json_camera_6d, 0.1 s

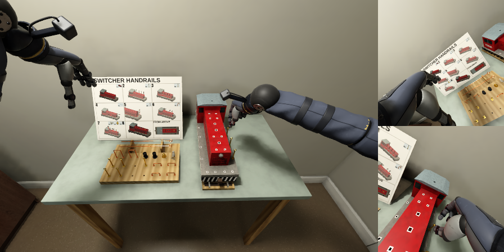R 169 -16 646, -17 70 69, 9 -69 72, 6, tips 15 32 125, 15 62 125, 7 44 71, -10 40 65, -21 40 59. L -298 -94 445, 0 76 65, 2 65 -76, 96, tips 15 12 123, 21 -106 124, 4 -106 125, -13 -107 122, -28 -104 102. Base. Camera 1373, 0 -76 -65
{"right": {"position": [0.169, -0.016, 0.646], "rotation": [-0.982, -0.180, -0.056, 0.085, -0.689, 0.720], "gripper": 0.006, "thumb": [0.015, 0.032, 0.125], "index": [0.015, 0.062, 0.125], "middle": [0.007, 0.044, 0.071], "ring": [-0.010, 0.040, 0.065], "little": [-0.021, 0.040, 0.059]}, "left": {"position": [-0.298, -0.094, 0.445], "rotation": [1.000, -0.015, 0.017, 0.022, 0.652, -0.758], "gripper": 0.096, "thumb": [0.015, 0.012, 0.123], "index": [0.021, -0.106, 0.124], "middle": [0.004, -0.106, 0.125], "ring": [-0.013, -0.107, 0.122], "little": [-0.028, -0.104, 0.102]}, "base": [0.000, 0.000, 0.000]}

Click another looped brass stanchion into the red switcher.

{"right": {"position": [0.168, -0.015, 0.646], "rotation": [-0.982, -0.180, -0.056, 0.085, -0.689, 0.720], "gripper": 0.007, "thumb": [0.015, 0.031, 0.125], "index": [0.015, 0.063, 0.125], "middle": [0.007, 0.044, 0.074], "ring": [-0.010, 0.040, 0.066], "little": [-0.021, 0.039, 0.059]}, "left": {"position": [-0.298, -0.094, 0.445], "rotation": [1.000, -0.015, 0.017, 0.022, 0.653, -0.757], "gripper": 0.096, "thumb": [0.015, 0.012, 0.123], "index": [0.021, -0.106, 0.124], "middle": [0.004, -0.106, 0.125], "ring": [-0.013, -0.107, 0.122], "little": [-0.028, -0.104, 0.102]}, "base": [0.000, 0.000, 0.000]}
